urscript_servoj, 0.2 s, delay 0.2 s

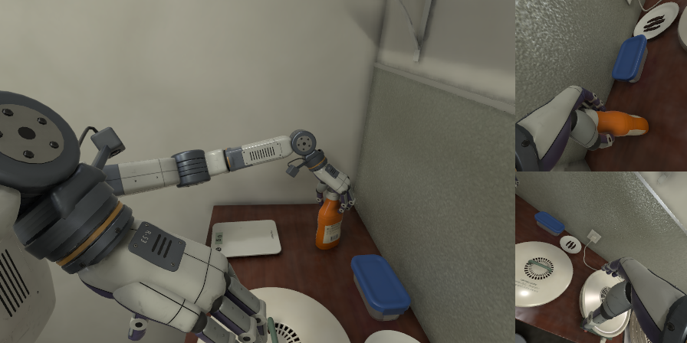R joints 119 36 -78 119 -92 99 -98, 444 -85 369, 0 0 -100, 100 0 0, 96, tips 15 -12 123, 21 106 124, 4 106 125, -13 107 122, -28 104 102. L joints 74 44 -49 47 75 -67 -43, 733 457 152, 11 18 -98, -84 54 0, 47, tips 15 -10 124, 21 -69 126, 4 -75 126, -12 -66 122, -28 -71 110. Torso joints 745. Base. Camera 509 -273 644, 0 89 -45, 100 0 -1
servoj([2.0749, 0.6308, -1.3697, 2.0800, -1.6141, 1.7284, -1.7071]) # right
rq_move(0) # right
set_thumb([0.015, -0.012, 0.123]) # right
set_index([0.021, 0.106, 0.124]) # right
set_middle([0.004, 0.106, 0.125]) # right
set_ring([-0.013, 0.107, 0.122]) # right
set_little([-0.028, 0.104, 0.102]) # right
servoj([1.2864, 0.7630, -0.8480, 0.8129, 1.3118, -1.1660, -0.7536]) # left
rq_move(130) # left
set_thumb([0.015, -0.010, 0.124]) # left
set_index([0.021, -0.069, 0.126]) # left
set_middle([0.004, -0.075, 0.126]) # left
set_ring([-0.012, -0.066, 0.122]) # left
set_little([-0.028, -0.071, 0.110]) # left
set_torso([0.745])
set_base([0.000, 0.000, 0.0000])

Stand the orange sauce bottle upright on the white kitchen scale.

servoj([2.0789, 0.6352, -1.3656, 2.0887, -1.6091, 1.7312, -1.7020]) # right
servoj([1.2926, 0.8338, -0.8344, 0.9454, 1.3116, -1.2304, -0.6807]) # left
rq_move(182) # left
set_thumb([0.017, -0.046, 0.117]) # left
set_index([0.020, -0.052, 0.120]) # left
set_middle([0.005, -0.061, 0.121]) # left
set_ring([-0.013, -0.065, 0.121]) # left
set_little([-0.028, -0.068, 0.110]) # left
